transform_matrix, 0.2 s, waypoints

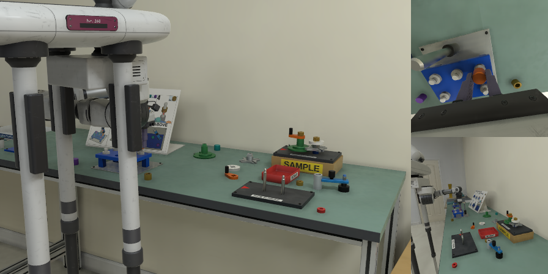R 486 238 96, 0 0 -100, 22 -97 0, 27. Base. Camera -621 -1086 500, 73 65 -21, 67 -75 1
matrix: 0.975 0.224 0.001 0.486 0.224 -0.975 0.002 0.238 0.001 -0.001 -1.000 0.096; gripper: 0.027
base: 0.000 0.000 0.000

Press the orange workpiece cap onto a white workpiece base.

matrix: 0.974 0.225 0.000 0.487 0.225 -0.974 0.001 0.239 0.000 -0.001 -1.000 0.093; gripper: 0.000
